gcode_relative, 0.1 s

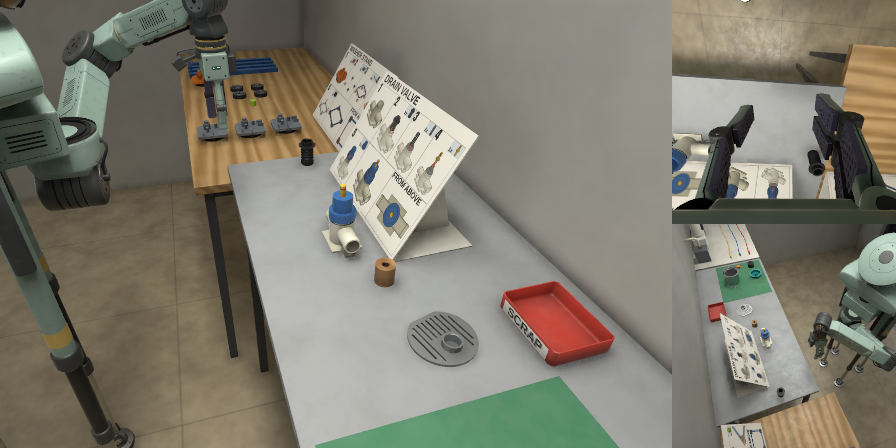R 555 24 205, 0 0 -100, 28 96 0, 66. Base. Camera 145 -951 611, 50 65 -56, 80 -60 2

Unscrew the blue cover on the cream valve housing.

M100 (base) 5.0 -20.3 0.0
